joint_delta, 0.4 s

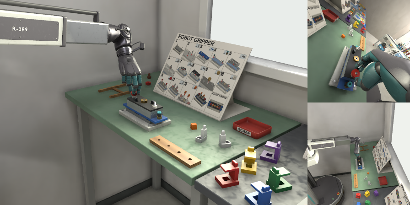R joints 4 80 170 -32 -98 119, 641 -147 101, 0 0 -100, -53 -85 0, 22, tips 6 29 121, 24 67 123, 6 63 121, -8 28 67, -17 31 58. Torso joints 708. Base. Camera -277 -894 529, 75 54 -38, 58 -81 0

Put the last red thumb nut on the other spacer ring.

R500511497500492493512t508493501i500505500m500508502r499501506l499501508 B500500500
